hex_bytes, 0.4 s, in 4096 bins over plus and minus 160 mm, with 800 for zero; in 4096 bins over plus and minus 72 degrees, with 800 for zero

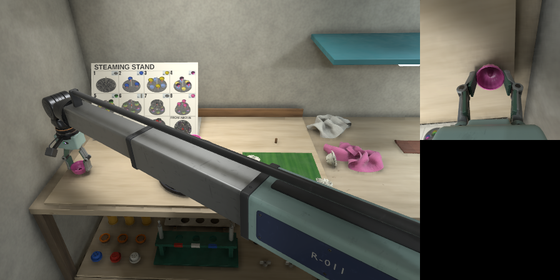R -459 619 807, 0 100 0, -99 0 16, 53. Base. Camera 1456, -1 55 84, 100 3 0

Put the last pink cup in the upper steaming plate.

7FC7847238008008007E8800800800
